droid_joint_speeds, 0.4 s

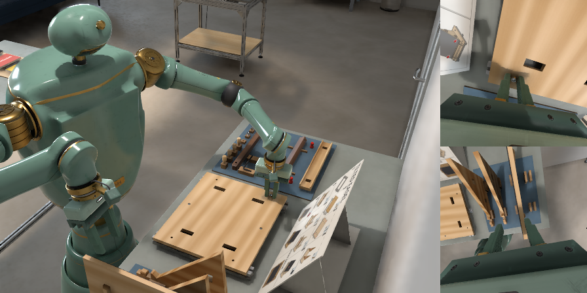R joints 97 59 -71 112 129 -120 78, 472 -279 314, 26 5 -97, 27 -96 2, 45. L joints 57 51 -60 86 101 -105 -10, 495 353 49, 0 0 -100, -95 -31 0, 15. Torso joints 381. Base. Camera 1084 -680 1037, -51 65 -56, 78 63 2

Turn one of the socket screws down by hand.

[0.00, 0.00, 0.00, 0.00, 0.00, 0.00, 0.00, 0.59, 0.05, 0.01, -0.07, -0.01, 0.01, 0.04, 1.16, 0.86, 0.000, 0.000, 0.000, 0.000]
